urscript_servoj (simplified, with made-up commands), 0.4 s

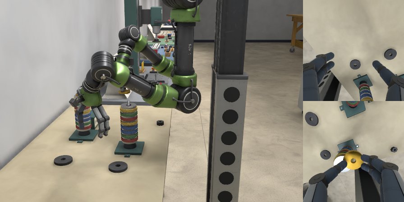R joints -33 -7 139 26 -100 150, 329 -5 276, 0 0 -100, -26 -97 0, 31, tips 0 -23 145, 12 25 147, -12 25 147. L joints 36 -8 130 38 -102 126, 381 356 222, 0 -1 -100, 84 -55 0, 90, tips 0 54 145, 12 -53 146, -12 -53 147. Torso joints 732. Base. Camera 82 1358 631, 9 -95 -29, -100 -9 -1
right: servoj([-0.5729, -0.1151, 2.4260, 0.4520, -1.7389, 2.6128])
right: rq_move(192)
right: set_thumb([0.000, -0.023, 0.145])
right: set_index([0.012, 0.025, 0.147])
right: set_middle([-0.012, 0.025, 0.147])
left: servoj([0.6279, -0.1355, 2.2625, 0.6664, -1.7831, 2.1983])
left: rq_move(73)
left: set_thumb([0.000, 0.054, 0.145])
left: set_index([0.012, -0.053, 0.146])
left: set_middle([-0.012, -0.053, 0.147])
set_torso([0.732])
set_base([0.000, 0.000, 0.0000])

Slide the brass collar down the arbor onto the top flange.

right: servoj([-0.7268, -0.0794, 2.3825, 0.4270, -1.7171, 2.6447])
right: rq_move(222)
right: set_thumb([0.000, -0.008, 0.140])
right: set_index([0.012, 0.013, 0.143])
right: set_middle([-0.012, 0.012, 0.143])
left: rq_move(74)
set_base([0.000, 0.000, 0.0002])
